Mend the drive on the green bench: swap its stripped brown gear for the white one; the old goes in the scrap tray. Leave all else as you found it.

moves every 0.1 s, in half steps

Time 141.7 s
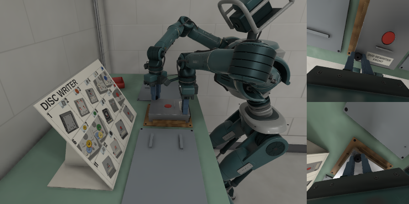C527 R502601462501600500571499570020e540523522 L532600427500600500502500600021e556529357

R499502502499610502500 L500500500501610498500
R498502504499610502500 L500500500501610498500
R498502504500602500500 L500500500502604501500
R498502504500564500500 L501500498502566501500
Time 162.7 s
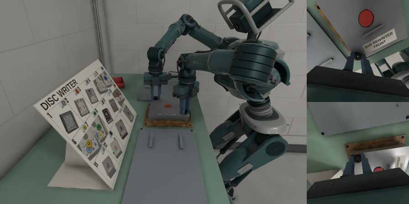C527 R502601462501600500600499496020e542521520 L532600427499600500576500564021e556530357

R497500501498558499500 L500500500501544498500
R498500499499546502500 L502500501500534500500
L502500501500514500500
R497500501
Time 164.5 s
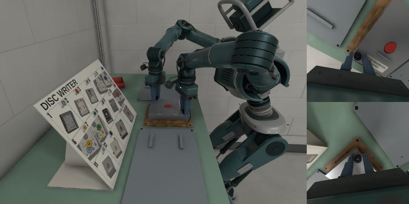C527 R502601462501600500554499584027e538527524 L532600427500600500472500596028e557524359

hold
hold
hold
R500500500500538500484e508486493 L500500500500540500484
R500500500500576500500 L500500500500580500500
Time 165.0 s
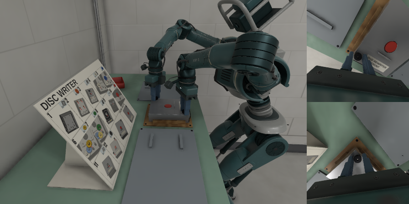C527 R502601462500600500563499578026e539526524 L533601427500600500482500598024e557525359

R500500500500592500500 L500500500500596500500
R500500500500592500500 L500500500500598500500
R500500500498594499500 L500500500502600501500e497520492
R498500499497590501500 L500500500502596501500
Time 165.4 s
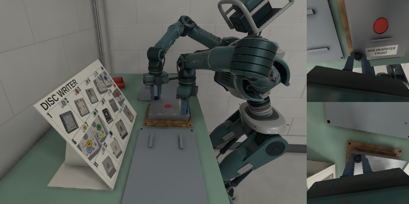C527 R502601462501600500598499522021e541522521 L533601427500600500550500586021e556528358

R498500499500568500500 L500500500500570500500
R498500499500540500500 L499500502501542498500
R498500499500518500500 L499500502501522498500
hold
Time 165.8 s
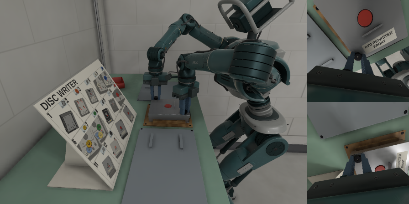C527 R502601462501600500599499489020e542520519 L532601427500600500578500563021e556529357

hold
R497500501499516502500 L502500501500516500500
R497500501499528502500 L502500501500528500500
R497500501500522500500 L502500501500522500500
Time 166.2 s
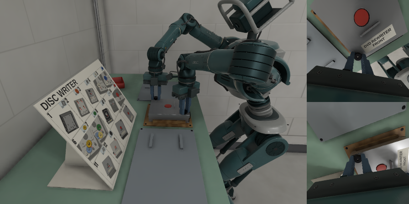C527 R502601462501600500598499479020e543520519 L532601427500600500584500555021e556529357

R497500501500510500500
hold
hold
R497500501500502500515 L502500501500502500515
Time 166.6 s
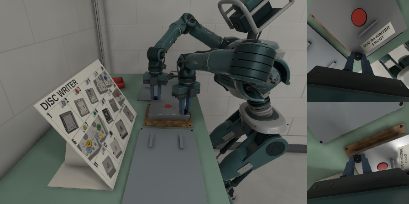C527 R502601462501600500597499475020e543519519 L532601427500600500585501552021e556529357

hold
hold
hold
R500494500502496501500 L498494499501494498500
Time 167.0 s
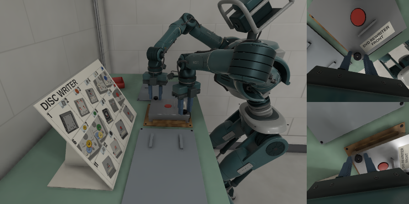C527 R502601462501600500597499475035e543520519 L533601427500600500586501551036e556529357

R500482500502488501500 L498482499500486500500
R502468501500476500500 L500468500500478500500
R502458501498468499500 L501458498500470500500e512490497
R504458511500462500500 L498458490500462500500e519496489
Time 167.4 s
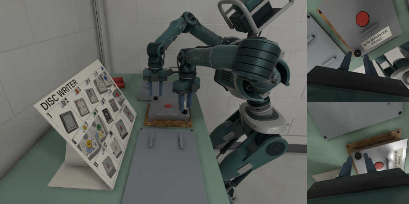C527 R502595463501600500599499490035e543518520 L533595427500600500577500564036e558527357

R507460523500458500500 L497460474500458500500
R512464541500456500500 L497466459500456500500
R518468557500452500500 L497468446500452500500
R520472560500454500500 L498472439498452499500
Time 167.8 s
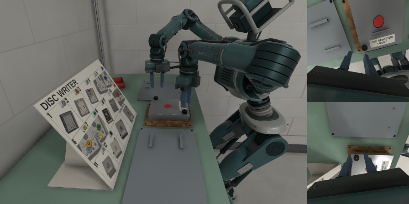C527 R505588470500600500597500522035e546514530 L532587419500600501552500585036e566529351

R519474558502456501500 L495474440498456499500
R516478550503462499500 L495480449498464499500
R512484536501472498500 L497486463500472500500
R506490520500484500500 L499492479500484500500
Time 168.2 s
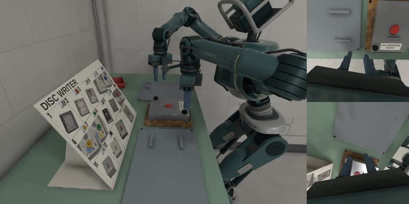C527 R508583481500600500588500548035e548512542 L531582408500600501527499596036e573534346

R503496508 L500496491498494499500
hold
hold
hold
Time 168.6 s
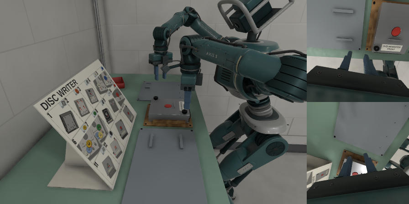C527 R509582482500600500586500551035e549512543 L531582407500600500524500597036e573534345

hold
hold
hold
hold
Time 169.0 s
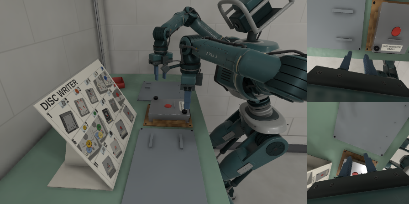C527 R509582482500600500586500550035e549512543 L531582407500600500524500597036e573534345

hold
hold
hold
hold
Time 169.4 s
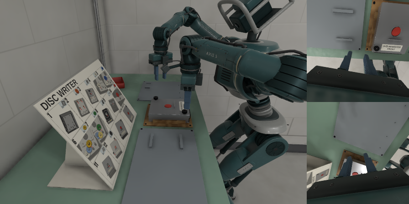C527 R509582482500600500586500550035e549512543 L531582407500600500524500597036e573534345

done
